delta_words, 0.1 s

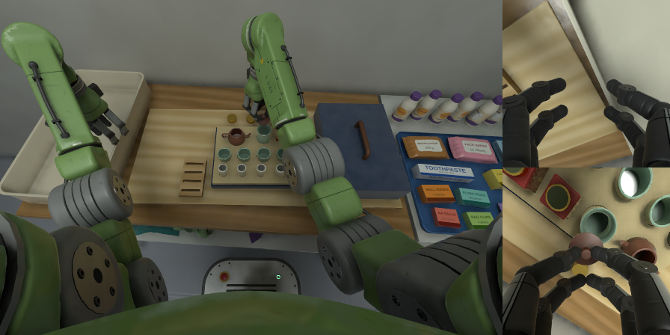R 28 562 495, 1 100 1, -76 1 -65, 9, tips 18 -12 147, 18 13 146, -18 6 145, -18 -8 145. L -397 523 389, 1 100 0, -86 1 51, 46, tips 18 30 146, 18 -31 147, -18 -31 147, -18 31 147. Base. Head 0 62. Camera 682, 0 88 47, 100 0 0

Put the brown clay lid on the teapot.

R left 51 down 1 near 19 cw 8 close 9t500504498i500494497m500499500r500502499 L right 0 close 1t500500500i500500500m500500500r500500500 B500500500
